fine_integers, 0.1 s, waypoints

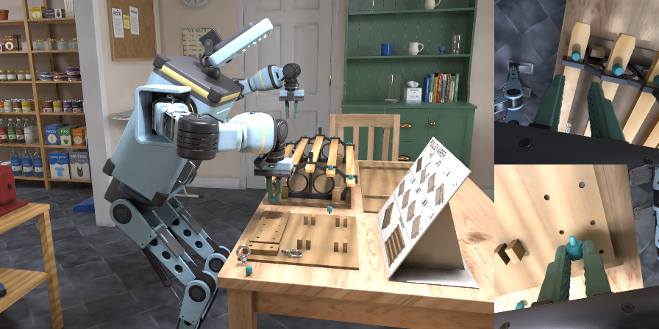R 395 -240 840, 1 7 -100, -100 9 -1, 15. L 351 556 985, 0 0 -100, 100 -1 0, 26. Base. Camera 594 -1508 1250, -21 95 -23, 98 21 -2
39473,-24010,83961,-20781,22817,653,1457,35124,55554,98535,22257,22118,9,2556,0,0,0

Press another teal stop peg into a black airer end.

40597,-14628,89991,-16678,17422,7663,35,35115,55543,98561,22259,22118,6,2556,5,-8,-13
